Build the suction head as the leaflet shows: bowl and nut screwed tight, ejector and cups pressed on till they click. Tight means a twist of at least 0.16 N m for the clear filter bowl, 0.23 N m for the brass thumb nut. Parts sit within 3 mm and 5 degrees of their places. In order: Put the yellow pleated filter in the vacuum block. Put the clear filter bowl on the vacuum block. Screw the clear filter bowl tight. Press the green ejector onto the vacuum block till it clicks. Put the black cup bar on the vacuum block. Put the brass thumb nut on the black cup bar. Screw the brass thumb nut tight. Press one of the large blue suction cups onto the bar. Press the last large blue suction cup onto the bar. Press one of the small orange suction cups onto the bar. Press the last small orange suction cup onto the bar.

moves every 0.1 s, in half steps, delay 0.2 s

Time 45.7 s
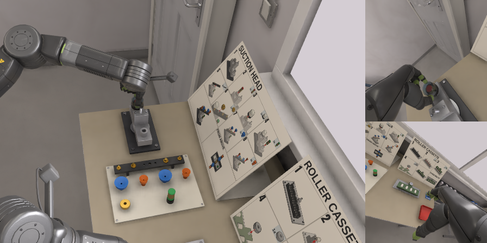C548 R485665308500600499600500507096t515488623i521606624m504606625r487607622l472604602e443669249 L487715462499600499488499401021t515477624i514429626m507455563r490457556l478458551e409663455

L500498496499612497500
L500498496499608497500
L499498497501606498500
L498498496501602498500
L498498496498596499500
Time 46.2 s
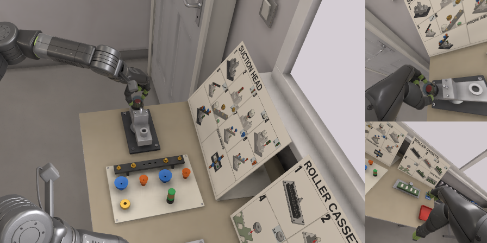C548 R485665308500600499600500507096t515488623i521606624m504606625r487607622l472604602e443669249 L487715463499600500413499450021t514477624i514429626m507455563r490457556l478458551e390676469

L498498496498594499500
L498498496498592499500e513506498
L498498496498590499500
L498498496500594500500
L498498496500602500500
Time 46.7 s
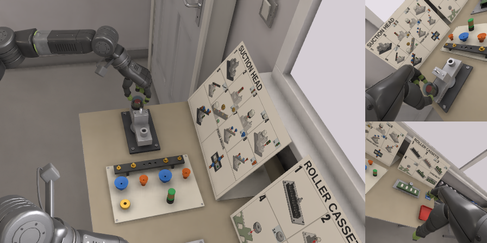C548 R485665308500600499600500507096t515488623i521606624m504606625r487607622l472604602e442669249 L488715463500600500406500533021t514477624i514429626m507455563r490457556l478458551e389680470

Re502500501 L496498495499598502500t503491498e595514460
L496498495500580500500i502514497
L496500495500556500500
L495498497500526500500
hold
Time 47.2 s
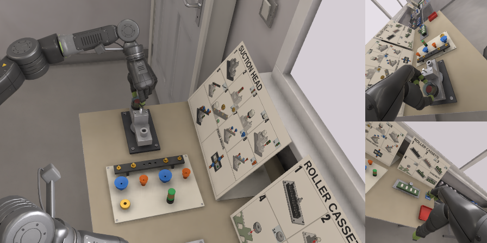C548 R486665308500600499600500506096t515488623i521606624m504606625r487607622l472604602e442669249 L488715463501600500456501590021t514479624i514430626m507455563r490457556l478458551e409682461

L494498499502500501500t502488498i502511497
hold
L497496498500500500500
hold
hold
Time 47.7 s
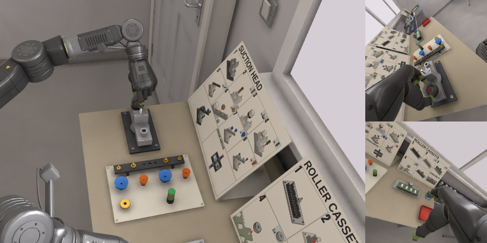C548 R485665308500600499600500507096t515488623i521606624m504606625r487607622l472604602e442669249 L488715463501600499459501591022t514479624i514430625m507455563r490457556l478458551e411682460

hold
L495496497502496501500t502492499i501507499
L492498498503494502500t500498500i500502500
L494498499503492502500t500501500i500499500
L496496500502488501500t501502500i500499500
L496496500502468501500i500498500
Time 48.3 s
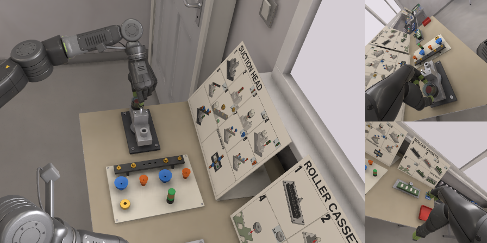C548 R485665308500600499600500507096t515488623i521606624m504606625r487607622l472604602e442669249 L488715463500600500457500590023t512480624i514429626m507455563r490457556l478458551e409682461

L497498501502442501500t501502500i500498500
L497498501500420500500t501503500i500497500
L498496499501406498500t500502500e422504536
L498496496501402498500
L498496496499406497500i500499500m500500501
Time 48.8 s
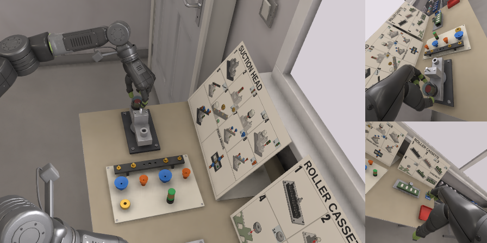C548 R485665308500600499600500507096t515488623i521606624m504606625r487607622l472604602e442669249 L487715463499600501410499544029t514484624i514425626m507455563r490457556l478458551e394683469

L499498497499406497500t501500500i501498500m500501505r500501502l500500503
L499496497500406500500m500502507r500502506l501502505e492484498
L499496497500406500500m500501507l500501504
L499496497500400500500m499501505r500501502l501503504
L498498499500392500500m499500504r500502504l501502503
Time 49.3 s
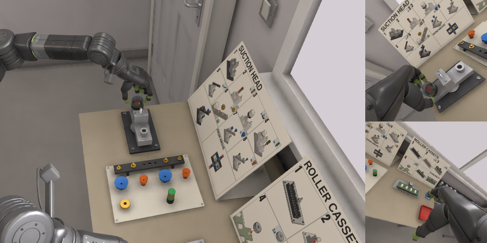C548 R485665308500600499600500507096t515488623i521606624m504606625r487607622l472604602e443669249 L487715463499600500405499468029t514484624i515423626m507456570r490459561l478460555e388681471

L498496499500386500500l501501503e569460464
L498496499502386501500r500501504
L498494499501388503500m500500501
L498498499501388503500l500500501
L498498496501388503500e588476426
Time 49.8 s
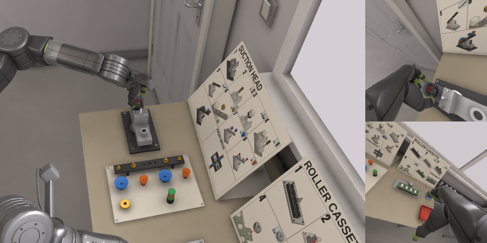C548 R485665308500600499600500507096t515488623i521606624m504606625r487607622l472604602e442669249 L487715463501600499489499401029t515484624i515423626m506457574r490460565l479461559e406673461

L498498496499388502500e583476419
L496496495499398502500e578480416
L496500495499416502500e567480416
L498494496500450500500
L498492496501482498500
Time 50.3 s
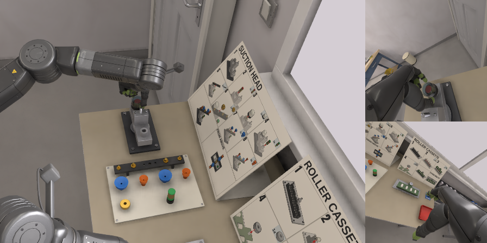C548 R486665308500600499600500507096t515488623i521606624m504606625r487607622l472604602e442668249 L487715462500600499567499426029t515484624i515423626m506457574r490460566l478461559e426668441

hold
hold
L500498500500504500500t501497500i500503500
L499498497500506500500t501495500i500505500
L499498497500506500500t500495500i500506500
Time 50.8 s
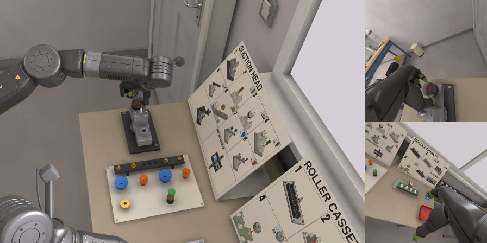C548 R485665308500600499600500507096t515488623i521606624m504606625r487607622l472604602e442668249 L487715462500600499572499431028t515483624i515423626m506457574r490460566l478461559e427667439

L498498499500510500500t500496500i500506500
L498498499500532500500t500496500i500501500e480484514
L497498498500558500500
L497498498500582500500t500499500i500505499
L497496498500600500500t500495499i501511498m500500498r500499499l501499499
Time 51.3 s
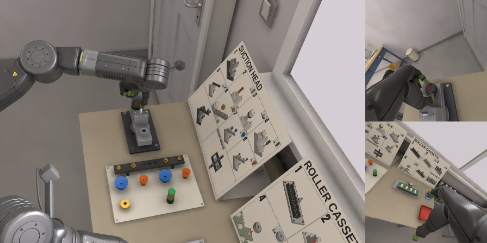C548 R486665308500600499600500507096t515488623i521606624m504606625r487607622l472604602e443669249 L487715462500600499546500411021t516478624i515426626m506457574r490460566l478461559e422664443

L497496498500610500500t500491498i502515497m500500497r500500497l501500497e418514575
L499496497498610499500t499489498m500500497e420540576
L499496497499612497500i501514497m500500497r500500497l501500497
L498496496501612498500m500500497r500500497l501499497
L498494496501610498500m500500497e428540544
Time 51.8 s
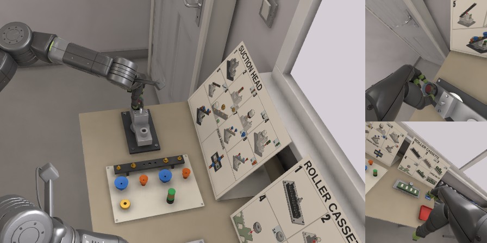C548 R485665308500600499600500507096t515488623i521606624m504606625r487607622l472604602e443669249 L487715463499600500448499414020t516478624i515429626m506457570r490460562l479461556e400669463

L497494498498606499500m500500497r500500497l500500498
L497494498498600499500m500500497r500499497l500500498
L497496498498596499500
L497496498498592499500m500500497r500499498l500499498
L498494499498592499500
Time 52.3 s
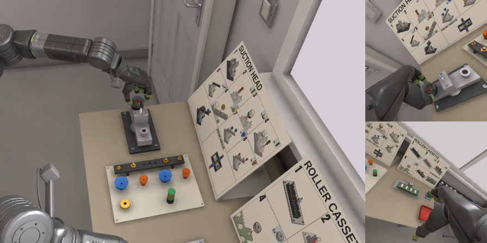C548 R485665308500600499600500507096t515488623i521606624m504606625r487607622l472604602e442669249 L487715463499600501400499493020t515477624i514429626m506457566r490459558l479460553e387679471

L498494499498590499500
L498494499498594499500m500499499r500499499l500499499
L498494499499598502500
L498496499499596502500e596514458
L498496499497588501500t498490497m500499499r499498499
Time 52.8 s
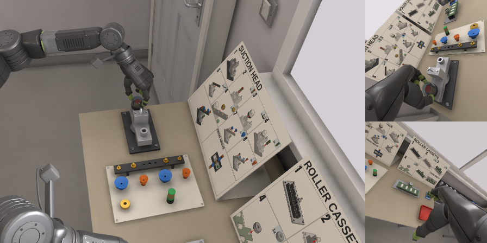C548 R485665308500600499600500507096t515488623i521606624m504606625r487607622l472604602e442669249 L488715463500600502430499572020t516477624i514429626m506456563r490458556l478459551e397681468

L498496499497558501500
L498496496497524501500
hold
hold
L498496499500496500500t498491499i502511498
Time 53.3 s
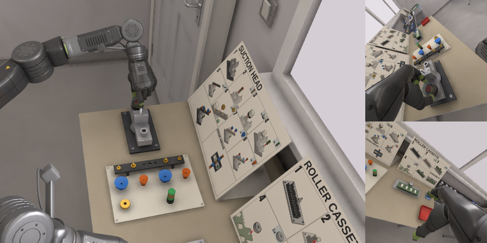C548 R485665308500600499600500507096t515488623i521606624m504606625r487607622l472604602e442668249 L488715463501600500459500591021t516478624i514429626m506455562r490457556l478458551e410683461

L498498499502494501500t499496499i501505499
L497498498501492503500t500501500i500499500
L497498498499488502500
L498498499499468502500t500502500i499499500
L498498499500444500500t501502500i500498500
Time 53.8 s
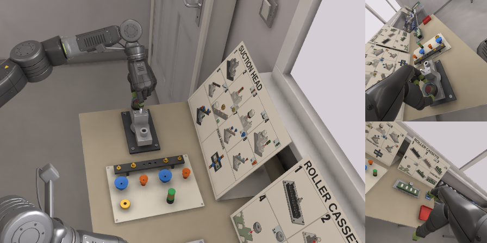C548 R485665308500600499600500507096t515488623i521606624m504606625r487607622l472604602e442669249 L488715463500600501454500589023t515479624i515427626m506455562r490457556l478458551e409683462

L497498498500422500500t500504500i500496500
L497496498500406500500t500502500i500496500e422500536
L498496496498402499500m500500501
L499496495499406497500t500501500i500499500m500501505r500501502l500501501
L500496496500408500500m500501506r500502506l501502505
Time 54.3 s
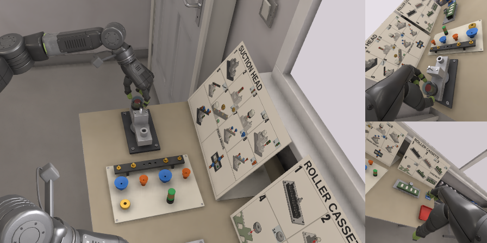C548 R485665308500600499600500507096t515488623i521606624m504606625r487607622l472604602e443669249 L487716464499600500404499527028t516482624i514423626m506455563r490457556l478458551e391684471

L500496496500406500500m500500506r500502504l500501504
L498496496500404500500i501501500m500500506r500501506l501502504e511480493
L498498496500398500500m500500505r500501505l501502503
L499496497500392500500m500501504l501501503
L499498497500388500500
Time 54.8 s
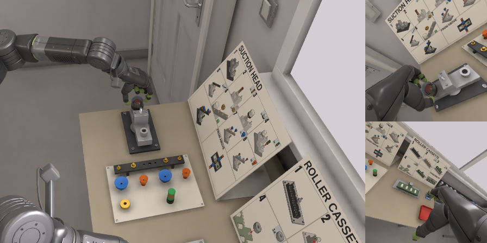C548 R485665308500600499600500507096t515488623i521606624m504606625r487607622l472604602e442669249 L487715463499600499413499450028t516483624i515423626m506456572r490460563l479461557e390681470

L498496499502386501500r500500501e581466454
L498498499501388503500r500500501l500500501
L499496497501386503500e591472434
L498498496501386503500e592472424
L498498496501390503500l500499501e584474417
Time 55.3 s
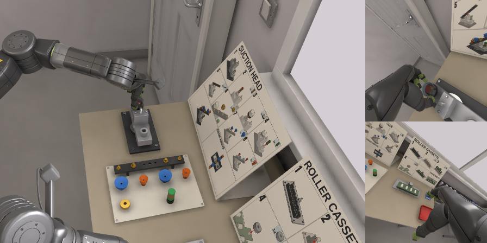C548 R485665308500600499600500507096t515488623i521606624m504606625r487607622l472604602e442669249 L487716462501600499499499400028t516483624i515423626m506457574r490460566l479462559e411673458

L498498496499400502500e577476415
L498496496500416500500e565478415
L497492498500448500500
hold
hold
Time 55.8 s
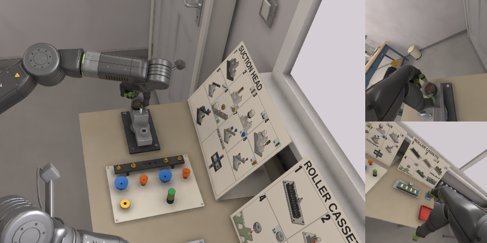C548 R485665308500600499600500507096t515488623i521606624m504606625r487607622l472604602e442668249 L488715462500600500572499431028t516483624i515423626m506457574r490460566l478461560e427667439

hold
L498498499500502500500t500498501i500504500
L498498496500506500500t500496501i500506500
L498498496500508500500t500495500i500506500
L497498498501510498500t500495500i500501500
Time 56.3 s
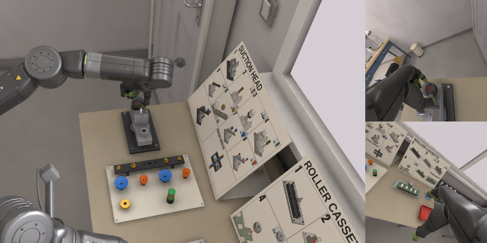C548 R485665308500600499600500507096t515488623i521606624m504606625r487607622l472604602e442668249 L488716462500600499571500430025t516481625i515426626m506457574r490460566l478461560e427668439

L497498498501530498500t500495500
L497498498500556500500t499498499i500505499e463478532
L497498498500582500500t500495498i501510498m500500499r500500499l501500499
L498498499500602500500t499491498i501514497m500500497r500500497l501500497
L498496499500610500500t500489498
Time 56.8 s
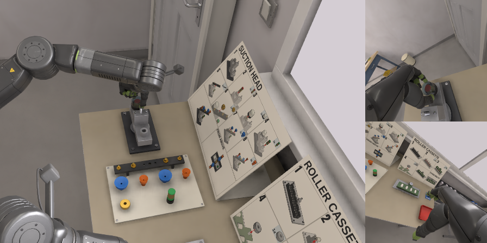C548 R486666308500600499600500507096t515488623i521606624m504606625r487607622l472604602e443669249 L487716462500600500538500407020t516478624i515428625m506457574r490460566l478461560e418664447

L498498499500610500500m500500497r500500497l501500497e418538575
L499496497500610500500m500500497r500500497l501500498
L499496497498612499500m500500497l501500498
L498496496498608499500m500500497r500500497l500500498
L498496496499606497500e440536532
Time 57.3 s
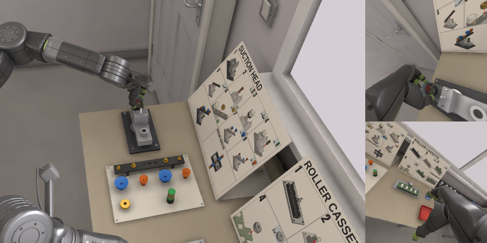C548 R485665308500600499600500507096t515488623i521606624m504606625r487607622l472604602e443669249 L487716463499600500439499421020t516477624i515429625m506457569r490460561l479461556e396672466

L497496498501602498500m500500497r500499497l500500498
L497496498500594500500
L497496498500594500500m500500497r500499498l500499498
L497494498498590499500
L498494499498590499500
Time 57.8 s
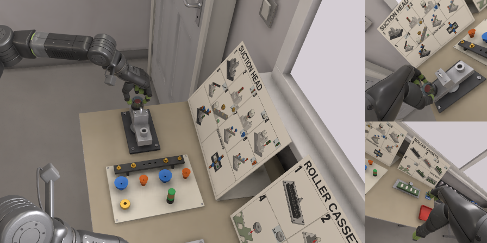C548 R485665308500600499600500507096t515488623i521606624m504606625r487607622l472604602e443669249 L487716463499600501400499501019t516477624i514429625m506457565r490459558l479460553e387680471

L499494497500596500500t499490498m500499499r500499499l500499499e556514486
L498494496501600498500
L498496496501596498500
L498494496500588500500m500499500r499499499l500499499
L498494496500556500500
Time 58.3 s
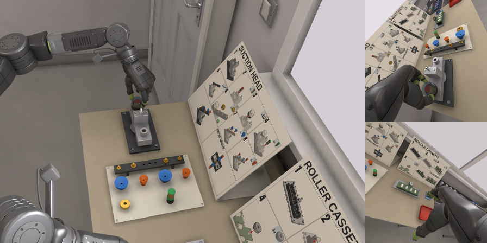C548 R486665308500600499600500507096t515488623i521606624m504606625r487607622l472604602e443669249 L488716463500600501437500578020t516477624i515429625m506456563r490458557l478459551e402682466

L498496496500522500500
hold
hold
L497496498502498501500t499490498i502509498r500499500
L497496498502496501500t500496499i501504499
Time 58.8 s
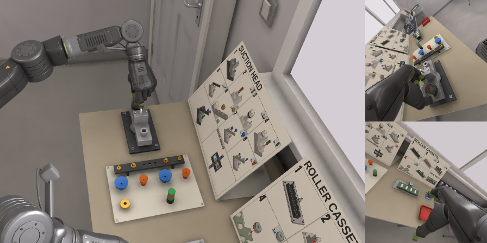C548 R485665308500600499600500507096t515488623i521606624m504606625r487607622l472604602e443669249 L488716463500600500458500591021t515478624i515430625m506455563r489458556l478458551e410682461

L497496498500494500500t500501500i500499500r500501500
L497496498500488500500r500501500
L497496498500468500500t501502500i500499500
L498498499500444500500t501502500i500498500
L498498499501422498500t501504500i500496500e425502538
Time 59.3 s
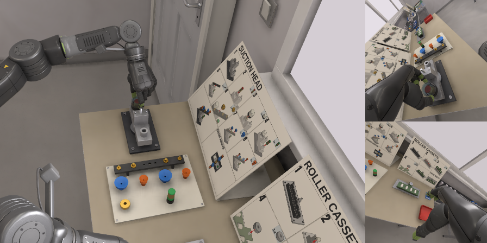C548 R485665308500600499600500507096t515488623i521606624m504606625r487607622l472604602e443669249 L488716463500600500447500585024t515480624i515428625m506455563r490458556l478458551e406683464

L499496497501408498500i500496500
L498496496500404500500t500502500m500501502r500500501l500501501
L498498496500404500500i500499500m500501505r500501502l501503503
L500496496501406498500t499500500m500502507r500501506l500501504e474494506
L499496497499406497500m500501507r500501504l501502504
